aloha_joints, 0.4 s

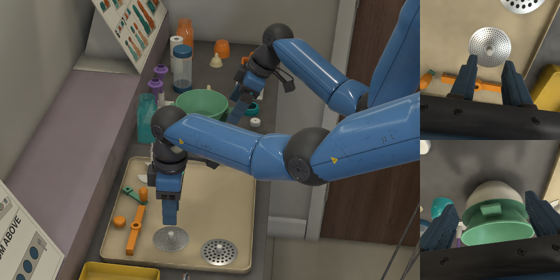R joints 47 6 98 18 -86 -44, 442 -507 103, 42 -1 -91, 3 100 0, 94. L joints -34 43 41 0 -84 34, 563 -113 82, 0 0 -100, 0 100 0, 36. Torso joints 806. Base. Camera 436 965 1034, 4 -82 -58, -100 -6 3
[-0.598, 0.742, 0.718, 0.000, -1.462, 0.597, 0.38, 0.825, 0.111, 1.708, 0.309, -1.509, -0.767, 1.00, 0.806, 0.000, 0.000, 0.000]

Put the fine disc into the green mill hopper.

[-0.598, 0.744, 0.715, 0.000, -1.460, 0.597, 0.38, 0.848, 0.108, 1.794, 0.318, -1.597, -0.771, 1.00, 0.806, 0.000, 0.000, 0.000]
